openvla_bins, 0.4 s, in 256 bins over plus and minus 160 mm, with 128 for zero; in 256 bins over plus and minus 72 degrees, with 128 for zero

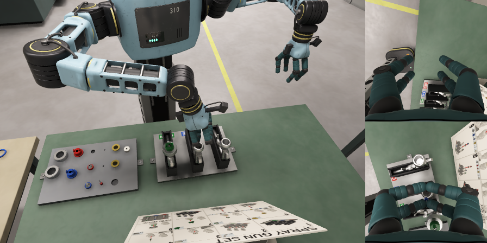R 73 45 656, 35 61 71, -7 77 -63, 0, tips 19 -6 109, 19 7 108, -19 8 109, -19 -8 109. L 405 -185 813, 2 71 71, 31 67 -68, 49, tips 19 33 131, 19 -33 131, -19 -33 131, -19 33 131. Base. Camera 715, 1 -64 -77

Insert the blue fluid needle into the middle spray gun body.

128 134 135 128 128 128 0 128 128 128 128 128 128 128 128 128 128 128 128 128 128 128 128 128 128 113 128 128 128 128 128 128 128 128 128 128 128 128 128 128 128
